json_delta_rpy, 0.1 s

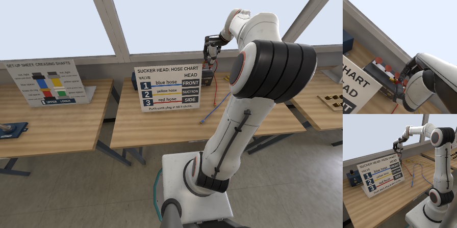R 696 -159 1078, 0 -5 -100, 100 8 0, 0, tips 26 52 154, 27 79 156, 9 64 89, -15 61 79, -32 60 72. Base. Camera 13 149 1518, 56 -5 -83, -10 -100 0

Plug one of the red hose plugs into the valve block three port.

{"arm": {"position": {"x": 3.3, "y": 13.7, "z": 10.9}, "rotation": {"roll": 0.2, "pitch": 0.3, "yaw": -1.4}, "thumb": {"thumb_x": 0.0, "thumb_y": 1.4, "thumb_z": -1.1}}}
